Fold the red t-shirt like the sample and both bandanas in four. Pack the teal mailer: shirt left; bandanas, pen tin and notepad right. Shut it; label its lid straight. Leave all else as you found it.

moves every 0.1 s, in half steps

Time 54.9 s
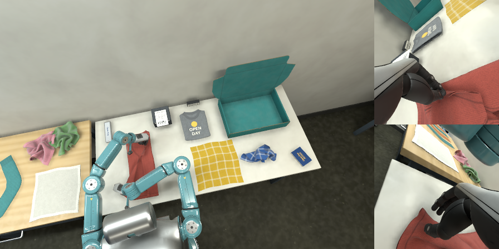C565 R391824296497600501407497537032t515524624i521570625m504571626e479785324 L416826371495600497417494445000t512456624i521456623m501448627e365781299

hold
R502510499
R502524499e503506501
R502530499
R502526499
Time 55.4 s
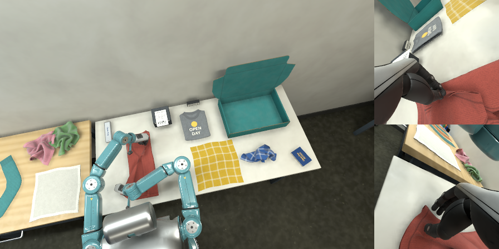C565 R391828296497600501407497537032t515524624i521570625m504571626e479786324 L416826371495600497417494445000t512456624i521456623m501448627e365781299

R502516499
hold
R500502500
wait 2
R500502500t500499500
R500504500
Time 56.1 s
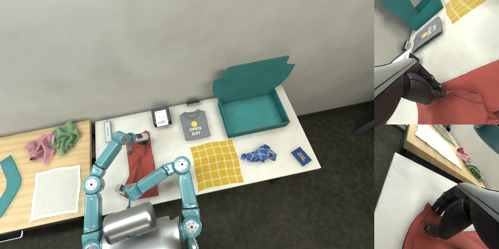C565 R391830296497600501407497537032t515524624i521570625m504571626e479788324 L416825371495600497417494445000t512456624i521456623m501448627e365781299

R500506500t501499501
R500508500
hold
hold
R500506500
hold
Rt501498500
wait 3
R502506499t500504500i500496500m500494500
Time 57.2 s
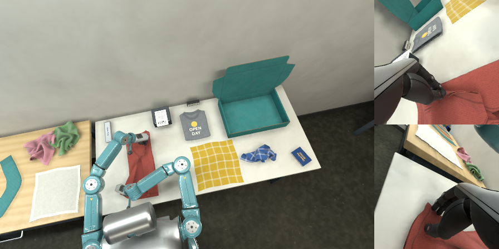C565 R391830296497600501407497537032t515524624i521570625m504570626e479788324 L416826371495600497417494445000t512456624i521456623m501448627e365781299

R504506499
R504506499t500504500i500496500
R504506499t500504500i500496500m500494499
R504506499t501504500i500496500m500494499
R504506500i500496500
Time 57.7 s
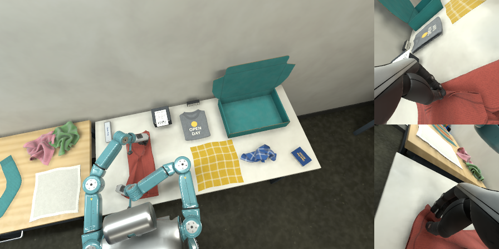C565 R392830296497600501407497537018t514529624i521564625m504561625e480788324 L416825371495600497417494445000t512456624i521456623m501448627e365781299

R504506500t501504500i500495500m500495500
R504506499i500495500m500496500
R504506499t500503500i500495500m500496500
R504506499t500504500i500495500m500495500
R506506500i500495500
